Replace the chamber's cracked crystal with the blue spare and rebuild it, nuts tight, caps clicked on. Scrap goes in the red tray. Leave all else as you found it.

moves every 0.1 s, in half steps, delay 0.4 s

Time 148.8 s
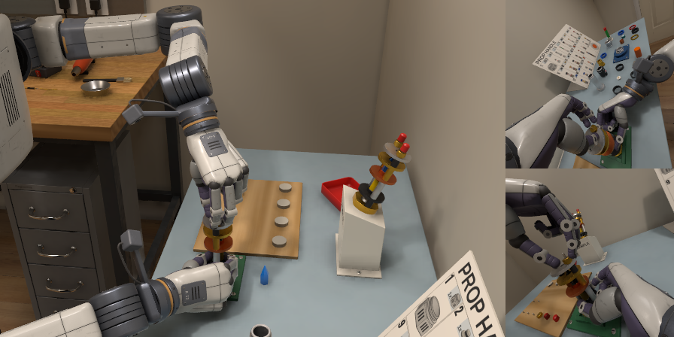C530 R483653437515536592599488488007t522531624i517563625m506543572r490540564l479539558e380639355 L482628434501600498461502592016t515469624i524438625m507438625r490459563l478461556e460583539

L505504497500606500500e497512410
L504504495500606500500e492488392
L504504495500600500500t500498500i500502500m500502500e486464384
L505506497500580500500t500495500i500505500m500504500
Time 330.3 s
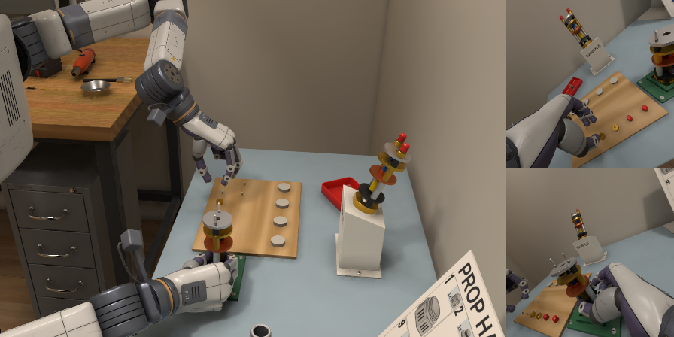C530 R483653437515536592599488488007t522531624i517563625m506543572r490540564l479539558e380638354 L479647493502600500401502512018t516470624i524437625m506436625r490460565l479461559e447576576

L504512500t500501500
L504508498
hold
hold
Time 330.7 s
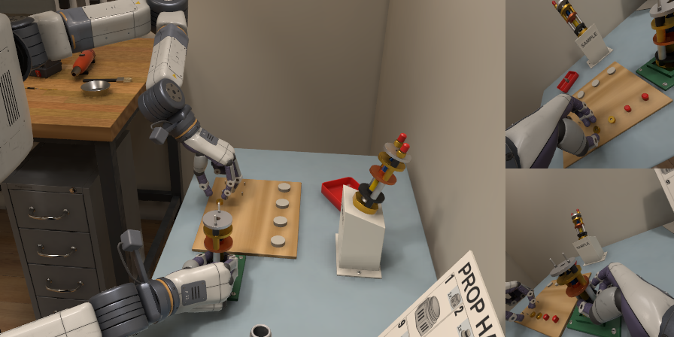C530 R483653437515536592599488488007t522531624i517563625m506543572r490540564l479539558e380639355 L479654494502600500401502512020t515471624i523436626m506435625r490460566l478461560e448580576

L504502500
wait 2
L505508502
L509512504498498501500
L506516504
L505516502
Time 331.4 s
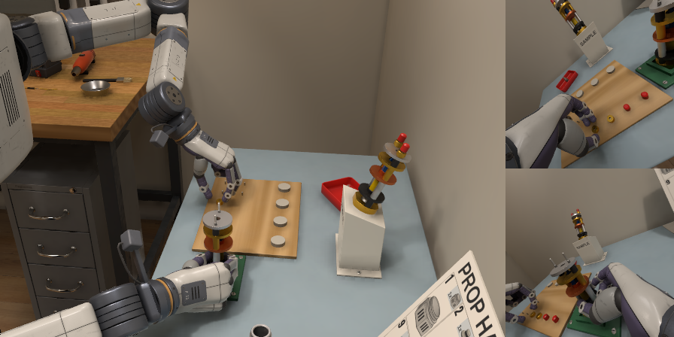C530 R483653437515536592599488488007t522531624i517563625m506543572r490540564l479539558e380639355 L479655494502600500401502512021t515471624i523435626m506435625r490460566l478461560e448581576

L504516498
L504512498
hold
hold
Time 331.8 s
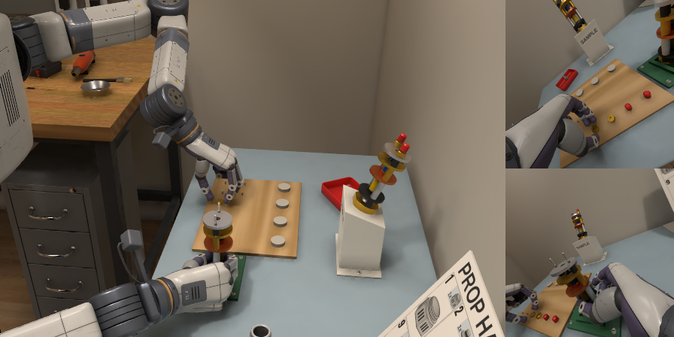C530 R483653437515536592599488488007t522531624i517563625m506543572r490540564l479539558e380639355 L479657495502600499401502511021t515471624i523435626m506435625r490460566l478461560e448582577

Lt500496500i500506500m500505500
hold
L504504500i500506500m500506500
Lt500496500i500507499m500506499
Lt500496500i500507499m500506499
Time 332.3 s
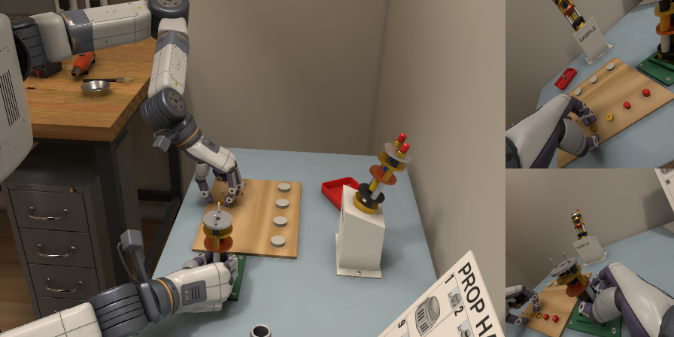C530 R483653437515536592599488488007t522531624i517563625m506543572r490540564l479539558e380639355 L479658494502600499401502511021t515471624i523435626m506435625r490460566l478461560e448583576

Lt500496500i500501499m500505500
Lt500495500m500499500
Lt501495499i499503499m500501499r500500499
Lt501491497i499507498m500504497r500500497l501500498
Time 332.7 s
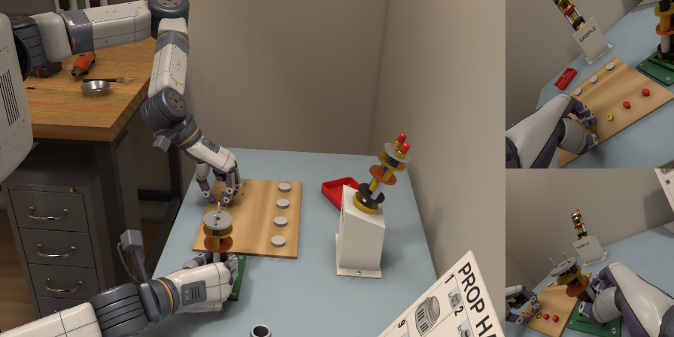C530 R483653437515536592599488488007t522531624i517563625m506543572r490540564l479539558e380639355 L480658495502600499401502511010t515467624i524442626m506442625r490460566l478461560e448583576

Lt501488496i498510498m499508497
Lt501489496r500500497l501499497
Lt501488496r500500497l501500497
Lr500500497
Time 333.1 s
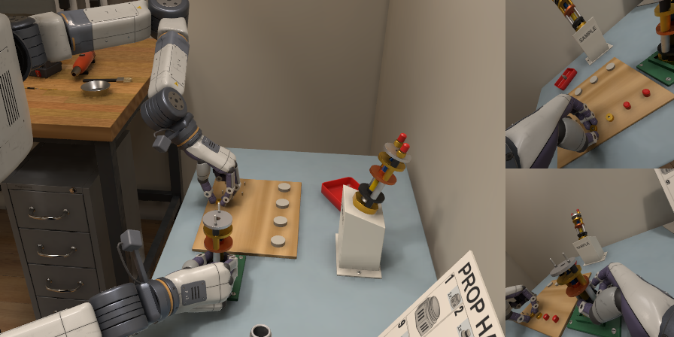C530 R483653437515536592599488488007t522531624i517563625m506543572r490540564l479539558e380639355 L479658495502600499401502511007t515465625i524442626m506442625r490460566l478461560e448583576

Lr500500497l500500498
Lr500500497l500500498
hold
L504502498r500499497l500499498
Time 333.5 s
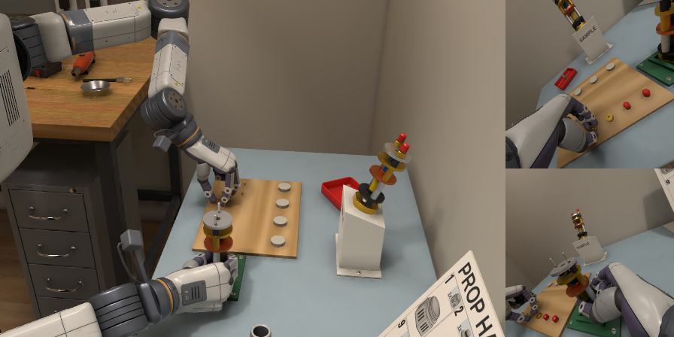C530 R483653437515536592599488488007t522531624i517563625m506543572r490540564l479539558e380639355 L480658495502600499401502511005t515465624i524445626m506445625r490460562l479461556e448583576

L504496498
L504488498
L504476500r499499499l500499498e497480499
L504464498
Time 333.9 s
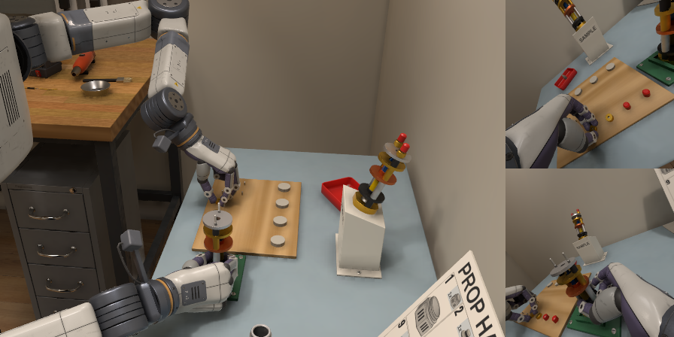C530 R483653437515536592599488488007t522531624i517563625m506543572r490540564l479539558e380639355 L479658495502600499401502511005t515465624i524445626m506445625r490460559l479461554e448583576

L504450494
L503440485r500499499l500499499
L506428468
L505422448e516450456
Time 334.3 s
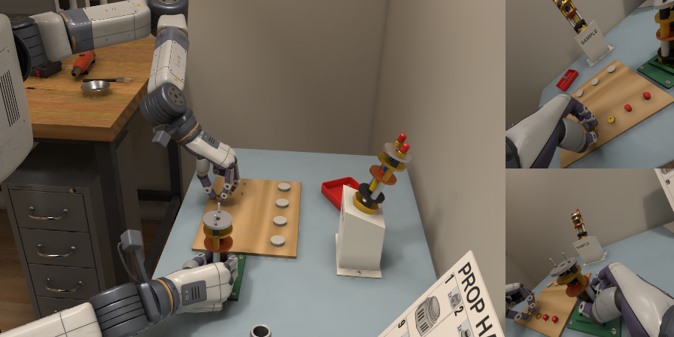C530 R483653437515536592599488488007t522531624i517563625m506543572r490540564l479539558e380639355 L479654494502600499401502511005t515465624i524445626m506445625r490459557l478459551e447580577

L507422425e525446434
L507428411e527450417
L506438401
L507442395
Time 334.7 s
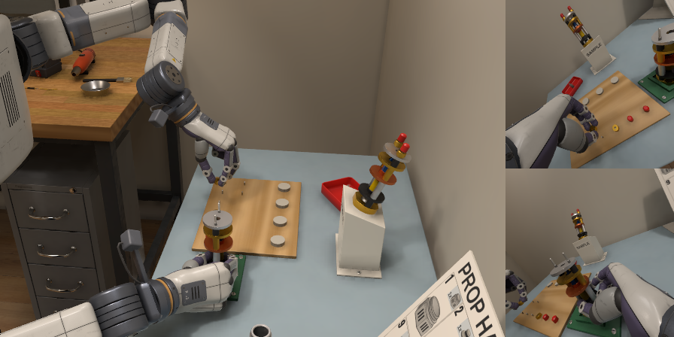C530 R483653437515536592599488488007t522531624i517563625m506543572r490540564l479539558e380639355 L480640489502600499401502511005t515465624i524445626m506445625r490458556l478458551e448572573

L509454390
L508462388e515476389
L508472388e509480390
L506480394
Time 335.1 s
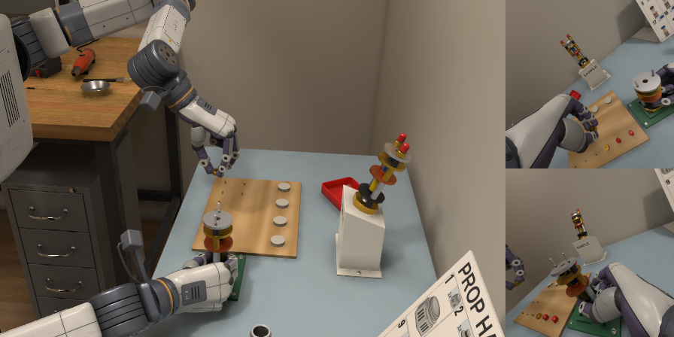C530 R483653437515536592599488488007t522531624i517563625m506543572r490540564l479539558e380639355 L480626470502600499401502511005t515465624i524445626m506445625r490458556l478458551e454564556

L507492404
L508502422
L507512443
L506518459
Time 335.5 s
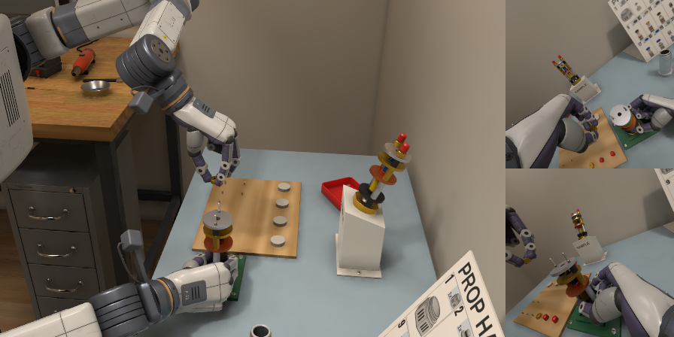C530 R483653437515536592599488488007t522531624i517563625m506543572r490540564l479539558e380639355 L481619448502600500401502511005t515465624i524445626m506445625r490458556l478458551e456560534

L506518477
L506514490
L504510498
L504508500t500488496r500499500
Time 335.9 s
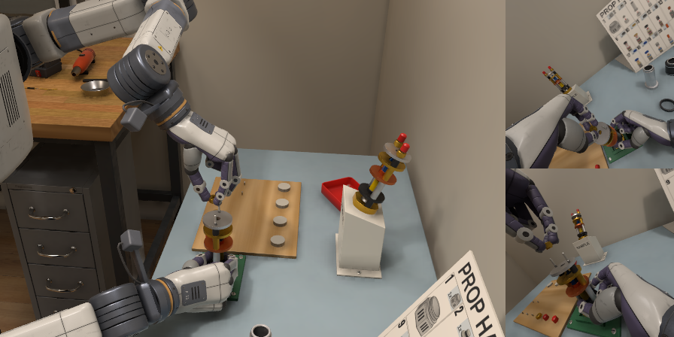C530 R483653437515536592599488488007t522531624i517563625m506543572r490540564l479539558e380639355 L481620435502600500401502511005t515465624i524445626m506445625r490458556l478458551e456563522

hold
hold
hold
hold
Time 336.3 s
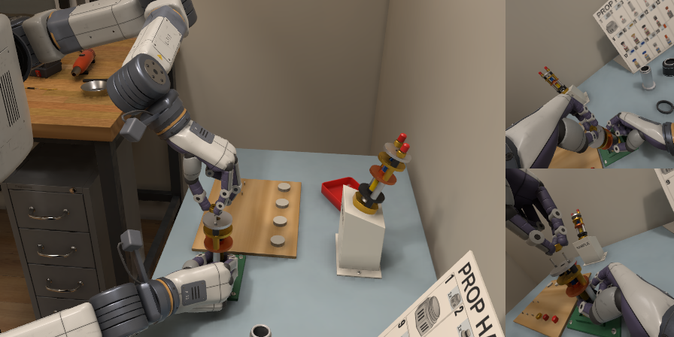C530 R483653437515536592599488488007t522531624i517563625m506543572r490540564l479539558e380639355 L481622434502600499401502511005t515465624i524445626m506445625r490458556l478458551e456564520

L505504497
L507506496
L507510496
L505512497
L504514498e499498498
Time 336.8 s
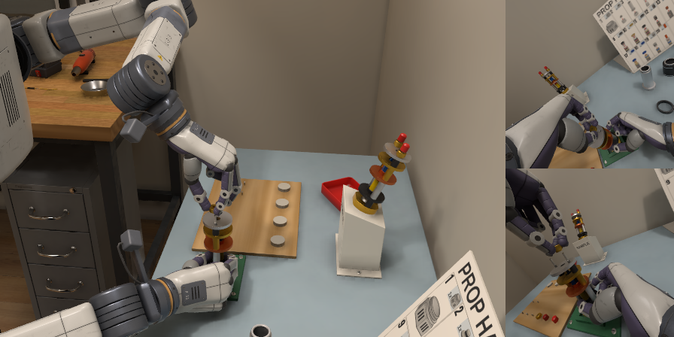C530 R483653437515536592599488488007t522531624i517563625m506543572r490540564l479539558e380639355 L482622434502600499401502511005t514465624i524445626m506444625r490457556l478458551e456564520

L504514500
L504512500
L504512500
L504514498
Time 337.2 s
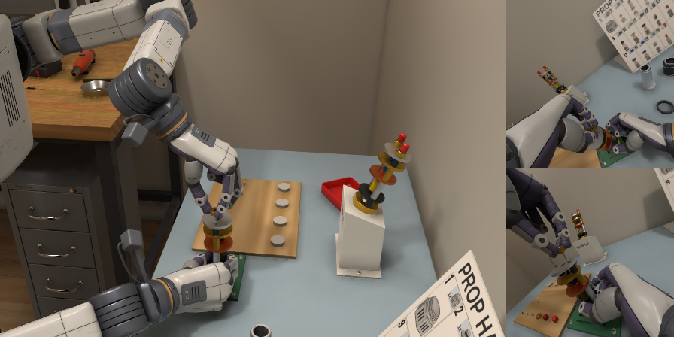C530 R483653437515536592599488488007t522531624i517563625m506543572r490540564l479539558e380639355 L482624434502600499401502511005t514465624i524445626m506444625r490457556l478458551e456565520

L504514498
L504514498
L504512500
L504510500
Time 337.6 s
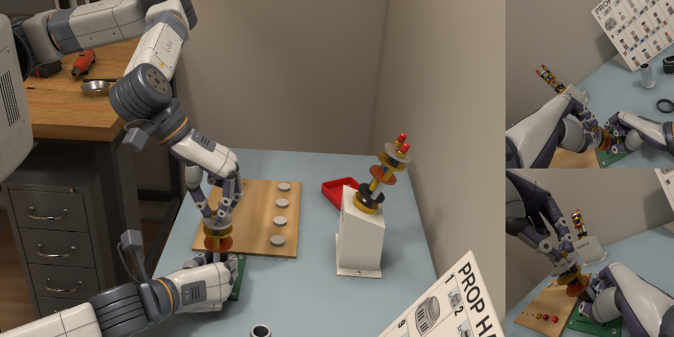C530 R483653437515536592599488488007t522531624i517563625m506543572r490540564l479539558e380639355 L482626434502600499401502511005t514465624i524445626m506444625r490457556l478458551e457565520

hold
hold
L504504500502514499500
L506506499502530499500
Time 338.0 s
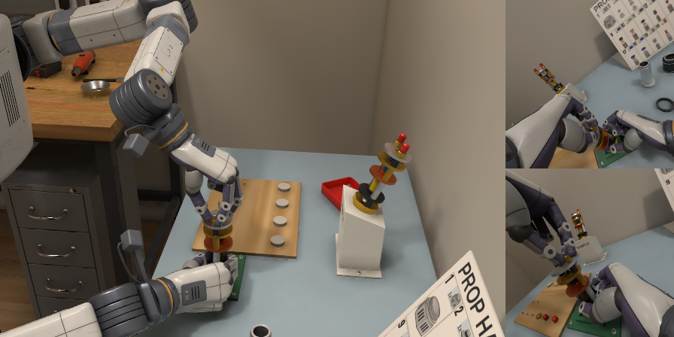C530 R483653437515536592599488488007t522531624i517563625m506543572r490540564l479539558e380639355 L482628434502600499401502511005t514465624i524445626m505444625r490457556l478458551e457566519

L506506499501550502500
L505506502501564502500e507508557
L505506502501584502500
L505506502500596500500t502488497i498508497
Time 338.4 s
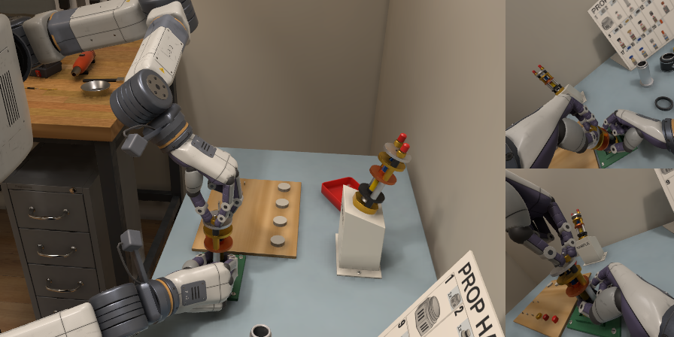C530 R483653437515536592599488488007t522531624i517563625m506543572r490540564l479539558e380639355 L482628434503600500402503520005t514465624i524445626m505445625r490457556l478458551e457566522

L507506501498594501500e504524556
L507506501498588501500
L507506501501586502500
L507506501501584502500
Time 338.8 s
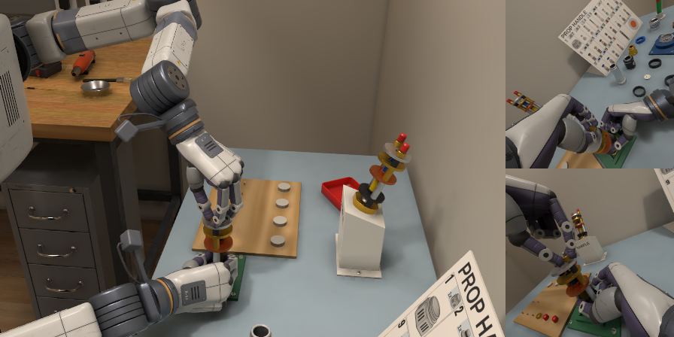C530 R483653437515536592599488488007t522531624i517563625m506543572r490540564l479539558e380639355 L482628434502600500420502560005t514465624i524445626m505445625r490457556l478458551e458568530

L509506500498584501500e509580487
L509506500498588501500e506580468
L509506500501596502500e501562441
L509506500501602502500e498536416
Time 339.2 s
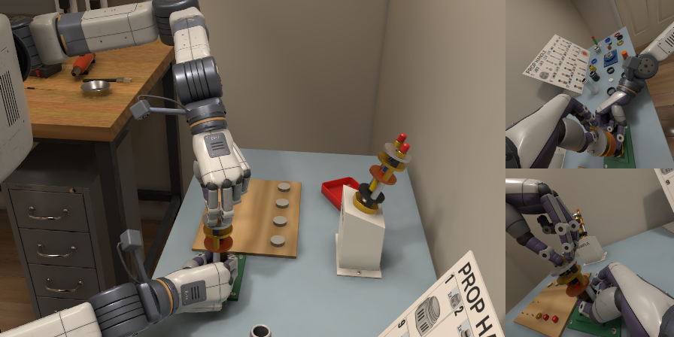C530 R483653437515536592599488488007t522531624i517563625m506543572r490540564l479539558e380639355 L482628434501600499476501597005t515465625i523445626m505445625r490457556l478458551e460577538

L508506498500604500500e492514396
L506506499498594501500t499489496m501504498e487496395
Re497500499 L506506499501580502500e480474395
L508506498501562502500
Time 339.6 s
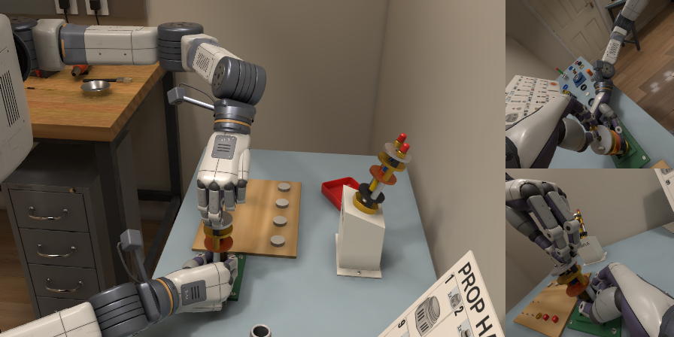C530 R483653437515536592599488488007t522531624i517563625m506543572r490540564l479539558e380639355 L483628434500600499538501593005t515465625i524444626m505445625r490457556l478458551e460589528

L508506498502548499500
L506506499500528500500
hold
hold
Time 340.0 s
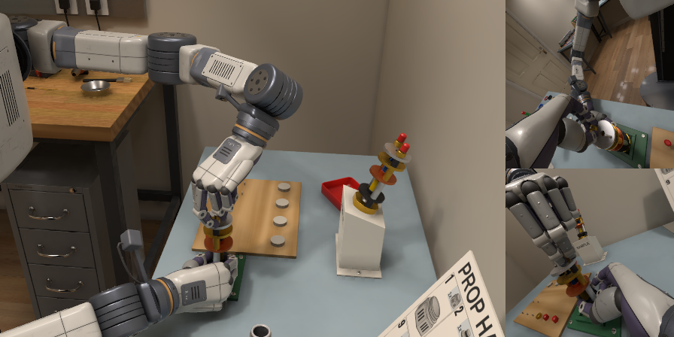C530 R483653437515536592599488488007t522531624i517563625m506543572r490540564l479539558e380639355 L483628434498600498581502558005t515464624i524444626m507444625r490457556l478458551e457586508

L506504499
hold
hold
hold
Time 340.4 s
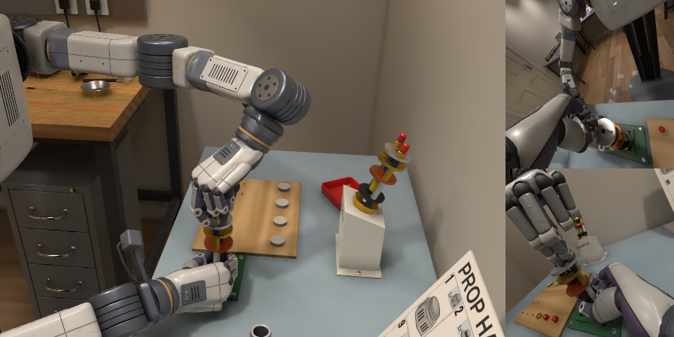C530 R483653437515536592599488488007t522531624i517563625m506543572r490540564l479539558e380639355 L483628434498600498588502548005t514464624i524444626m507444625r490457556l478458551e455586503

L506504499500498500500t500490497i498508497
L506504499503494501500t500496499i499504499m500502499
L506504499503480501500t500501500i500499500m500499500
L506502499500462500500t500503500i500497500m500497500
L507502501500438500500t500504500i500496500m500496500
L505500502500420500500t500504500i499496500m500496500e523502612
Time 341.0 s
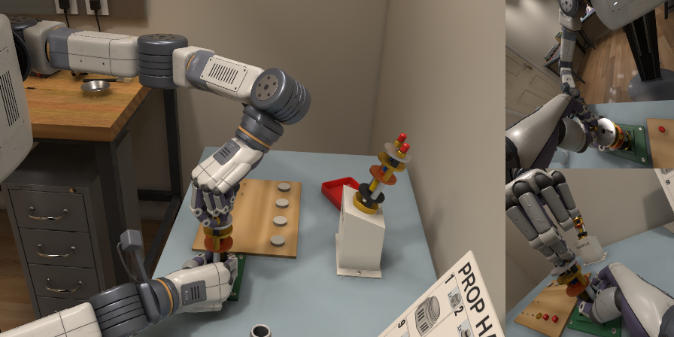C530 R483653437515536592599488488007t522531624i517563625m506543572r490540564l479539558e380639355 L483628434498600498587502548005t514464624i524444626m507444625r490457556l478458551e455586503

L504500500498404501500t500502500
L503500501498396501500e509472610
L500500500498398501500e501450589
L499500498498408501500e494428559
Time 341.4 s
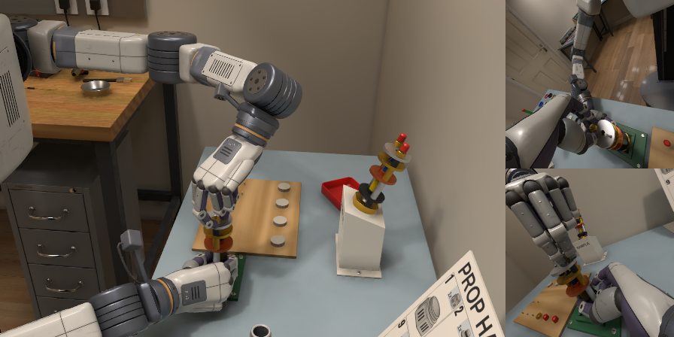C530 R483653437515536592599488488007t522531624i517563625m506543572r490540564l479539558e380639355 L483628434499600499563501578014t514468624i524439627m507440625r490457556l478458551e459587519

L501502497498412501500i500500499
L504502498498418501500i500498499m500499500r500501501l500501501
L504502498498420501500i501499500r500500503
L501502497500420500500i501499500r500501504l501502505e490454480
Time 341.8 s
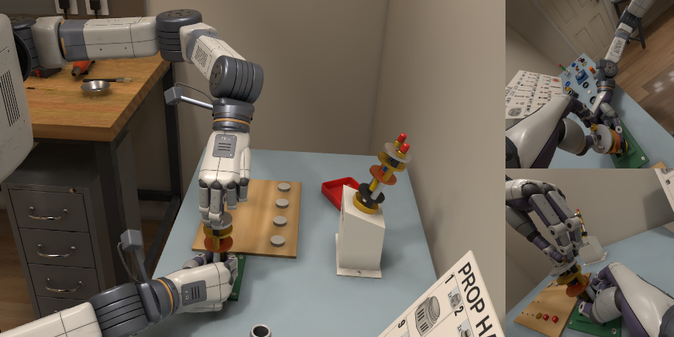C530 R483653437515536592599488488007t522531624i517563625m506543572r490540564l479539558e380639355 L483627434500600499508501600016t514469624i523438626m507438626r490457556l478458551e460582534

L501504497500414500500t501500500r500502507l501501504e500496473
L503502496498410501500r500501504l501501506
L507502496498400501500i500501500m499500500r500499503
L504502495500392500500r500500502l500501504
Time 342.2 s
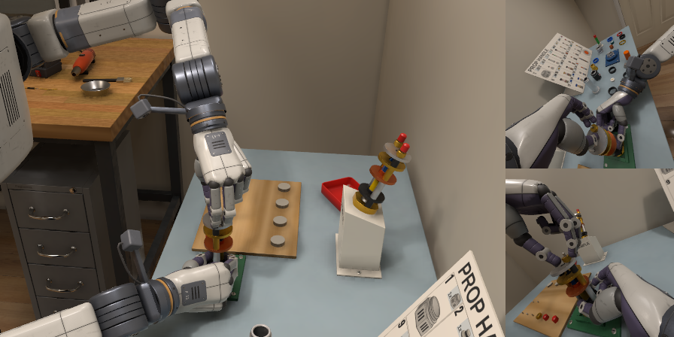C530 R483653437515536592599488488007t522531624i517563625m506543572r490540564l479539558e380639355 L482628434501600499447502585017t514469624i524437626m507437626r490458558l478459552e457565536

L504502494501386502500l500500502
L504502495500388500500l500500501e494538400
L504504495501394502500r500501501e498578407
L504510498501406502500t500495500i500506500m500506500r500501502
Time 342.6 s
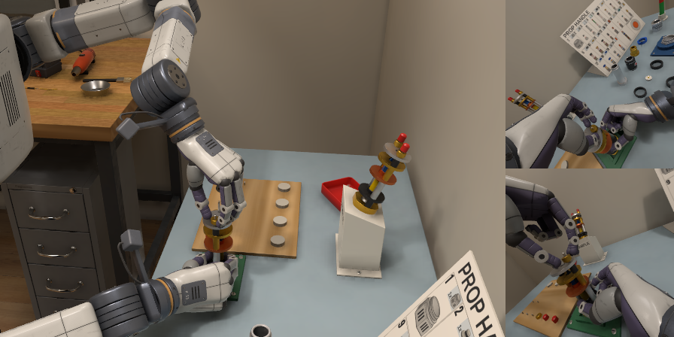C530 R483653437515536592599488488007t522531624i517563625m506543572r490540564l479539558e380639355 L482627434502600499406502534017t515469624i524438626m506437626r490458563l479461558e457564525

L504510500502424504500
L502508499503446501500i500507500m500506500
L502506499503470501500t500501500i500507499m500501499
L504506498501492502500t500498499i500503499m500502499
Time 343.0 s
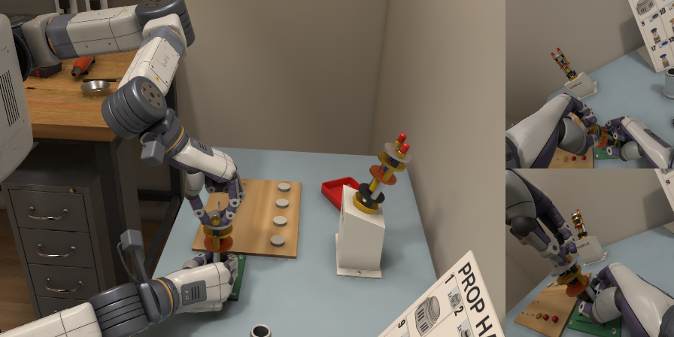C530 R483653437515536592599488488007t522531624i517563625m506543572r490540564l479539558e380639355 L482628433502600499407502464015t515469624i524439626m506438626r490460565l478461559e456574508

L504506500501512502500t500494498i499503498m500504498r500500499
L502504499500530500500t501489497i498503498m500506498r500500497l501500497
L503504501500548500500m500505498
L504504500501564502500t501491498i499504499r500500497
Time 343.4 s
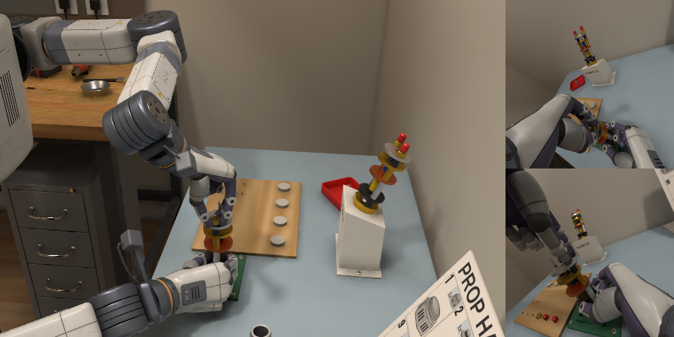C530 R483653437515536592599488488007t522531624i517563625m506543572r490540564l479539558e380639355 L482628434502600501419502442008t515467624i525446626m506442626r490460566l479461559e454576501

L505502502501582502500t500492498r500500497l500500498
L505502502498596501500t500491497i499506498m500505498r500500497l500500498
L505504502498602501500t500489497r500500497l500500498e517502599
L505504502500604500500t500488496i498506498m500506498r500500497l501499498
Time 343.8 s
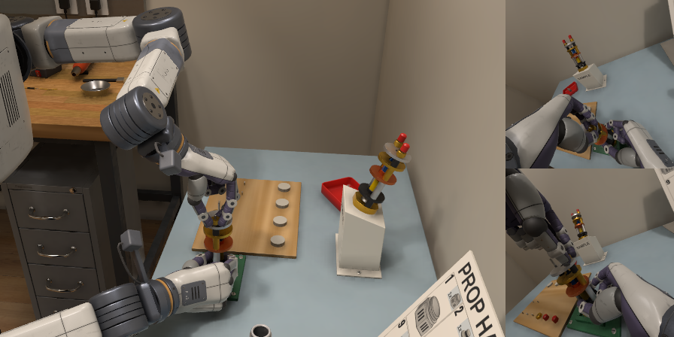C530 R483653437515536592599488488007t522531624i517563625m506543572r490540564l479539558e380639355 L482628434502600501405502469006t516465624i524444625m506443625r490460563l479461557e456575509

L505504502500606500500l500499498
L505504502499604503500r500499497l500499498
L506504504499596503500l500499498e501524555
L507504501498592501500e499514538
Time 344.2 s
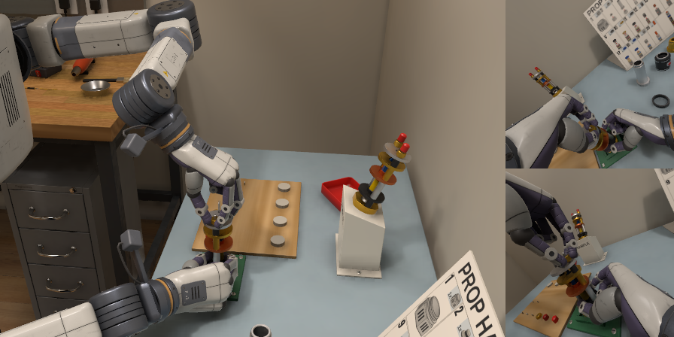C530 R483653437515536592599488488007t522531624i517563625m506543572r490540564l479539558e380639355 L482628434502600500407502536005t516465624i524445625m506443625r491460560l479460554e459575527

L507504501498588501500i499507497m499506497r499499499l500499499
L509504500499586503500
L509504500501586502500
L509504500501592502500m500506497r500498499
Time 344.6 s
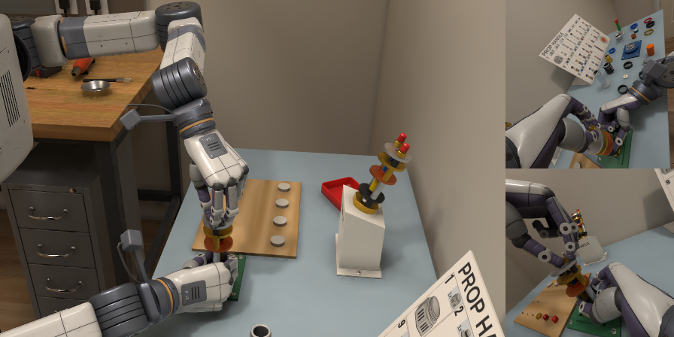C530 R483653437515536592599488488007t522531624i517563625m506543572r490540564l479539558e380639355 L482628434501600499443502582005t516464624i524444626m506443626r491460557l479459552e460579537

L509504500501596502500e500532437
L508504498501602502500e495516415
L508502498501600502500e491500395
L505504497499592503500e487486390
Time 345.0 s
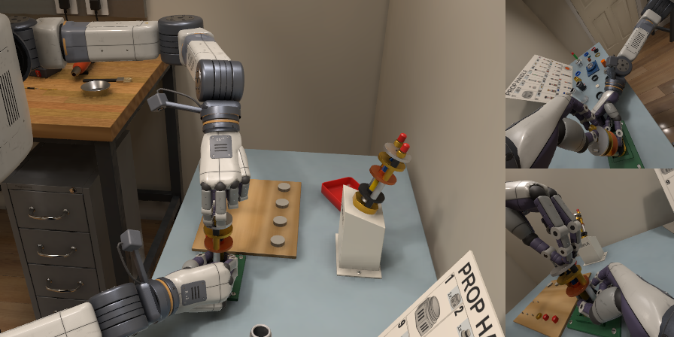C530 R483653437515536592599488488007t522531624i517563625m506543572r490540564l479539558e380639355 L482628434501600499508501600005t516464624i524444625m506444625r490459556l478458551e460588535

L506502499499578503500
L506502499501558502500
L505504497503542501500
L505502497503522501500
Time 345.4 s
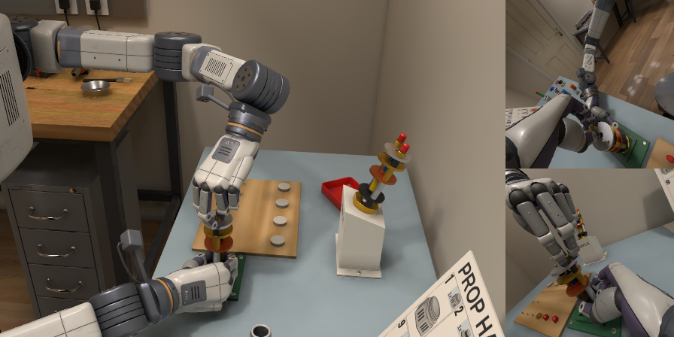C530 R483653437515536592599488488007t522531624i517563625m506543572r490540564l479539558e380639355 L483628434499600498568502573005t516464624i524444625m506444625r490457556l478458551e459589517

hold
hold
Lt499490497m500505498
Lt499495499i499504499m500503499
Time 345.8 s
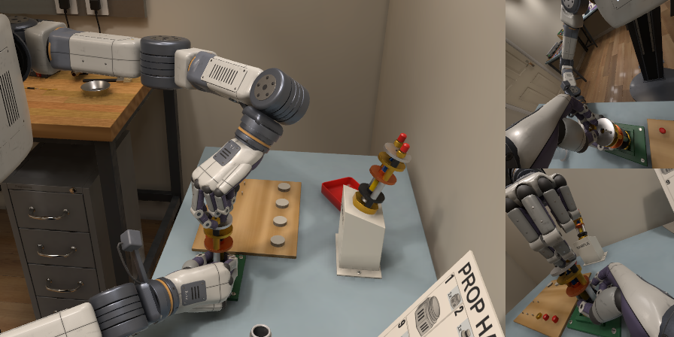C530 R483653437515536592599488488007t522531624i517563625m506543572r490540564l479539558e380639355 L483628434499600498588502548005t516464624i525444625m506443625r490457556l478458551e455587503

L506502499501494502500t500501500i500499500m500499500
L504500500501480502500t500502500i500498500m500498500e512498532
L503500501501460502500t500504500i500496500m500496500
L503498501501438502500e525502593
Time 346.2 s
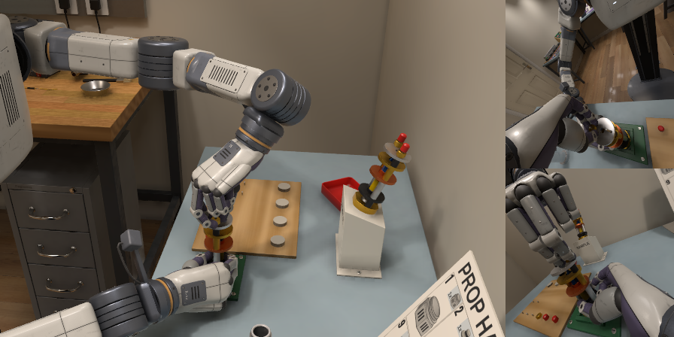C530 R483653437515536592599488488007t522531624i517563625m506543572r490540564l479539558e380639355 L483628434499600499588502548005t516464624i525444626m506443625r490457556l478458551e455587503

L503500501501420502500t500502500
L503500501501404502500e514490616
L503500501498394501500
L500500500498398501500i499498500m500499500r500500503l500502502e500448588
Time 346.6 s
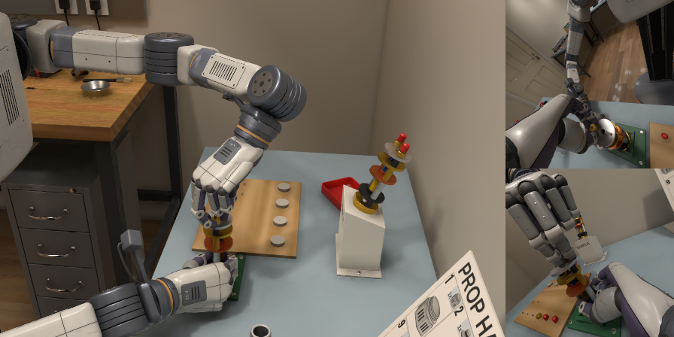C530 R483653437515536592599488488007t522531624i517563625m506543572r490540564l479539558e380639355 L483628434499600499574501568012t516467624i525440626m506439626r490457556l478458551e458587514

L499502498498406501500r500501504l501502503e493428562
L501502497498414501500l501503503
L503502496498420501500t499501500r500503504l500501505e485414510
L504504498498422501500r500502504
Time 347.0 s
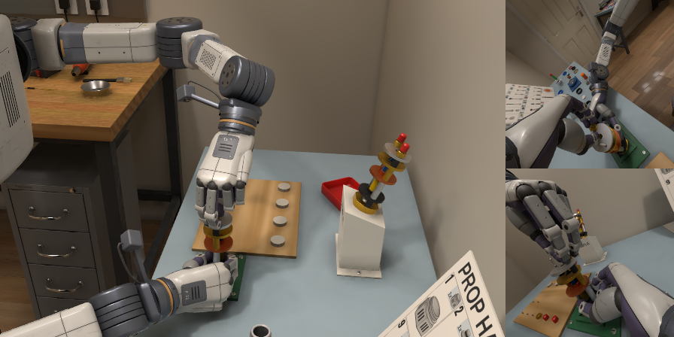C530 R483653437515536592599488488007t522531624i517563625m506543572r490540564l479539558e380639355 L483627435500600499515501599014t516468624i525439626m506438626r490457556l478459551e460582534

L504502498500420500500l500500502e489454483
L501502497501414502500r500500502l501500502e502502477
L503502496498408501500r500500502
L504502495498398501500r500500502
